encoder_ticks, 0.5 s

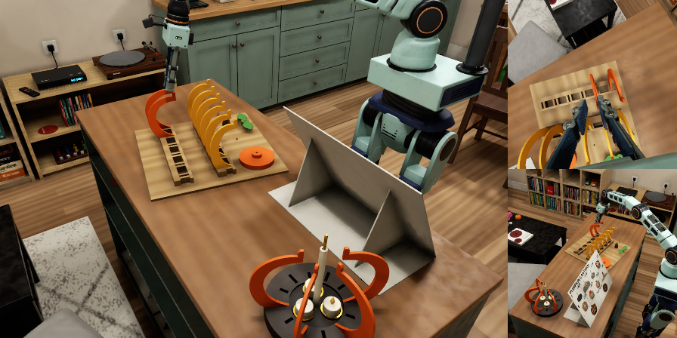R joints 31 66 -2 35 8 66 -21, 685 -378 221, 24 -4 -97, -23 -97 -2, 24. Torso joints 458. Base. Camera 1101 738 716, -45 -68 -58, -84 55 0
2402,2800,2021,2448,2139,2798,1811,24,458,0,0,2048

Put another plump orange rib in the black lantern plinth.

2402,2801,2021,2446,2139,2799,1812,24,458,-1,-16,2047
